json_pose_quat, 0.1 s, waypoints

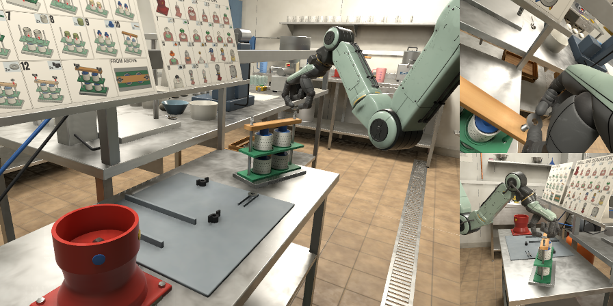R 415 -462 230, 0 0 -100, 74 -67 0, 10, tips 22 35 129, 24 75 131, 8 53 79, -14 50 70. Base. Camera 424 715 442, 17 -93 -31, -98 -19 4
{"arm": {"position": [0.415, -0.462, 0.230], "rotation": [0.001, -0.915, -0.403, 0.000], "gripper": 0.010, "thumb": [0.022, 0.035, 0.129], "index": [0.024, 0.075, 0.131], "middle": [0.008, 0.053, 0.079], "ring": [-0.014, 0.050, 0.070]}, "base": [0.000, 0.000, 0.000]}

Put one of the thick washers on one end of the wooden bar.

{"arm": {"position": [0.416, -0.464, 0.219], "gripper": 0.006, "thumb": [0.022, 0.036, 0.128], "index": [0.024, 0.072, 0.129], "middle": [0.008, 0.053, 0.081], "ring": [-0.014, 0.050, 0.072]}, "base": [0.000, 0.000, 0.001]}
